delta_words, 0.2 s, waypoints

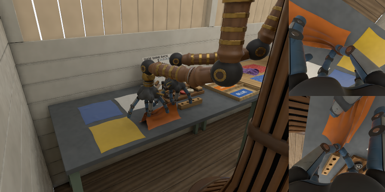R 179 554 1070, -1 100 0, -19 0 98, 0, tips 0 4 174, 129 0 171, 0 23 176, -115 0 177. L 18 565 965, 0 100 0, 22 0 -98, 0, tips 0 6 179, 116 0 177, 0 -14 179, -116 0 177. Base. Camera 640, -1 42 91, 100 1 0

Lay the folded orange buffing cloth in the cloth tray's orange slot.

R up 13 away 1 tipaway 0t500508495i501500499m500485492r499500500 L left 1 up 15 tipaway 0 close 1t500489493i500500500m500514492r499500500 B500500500
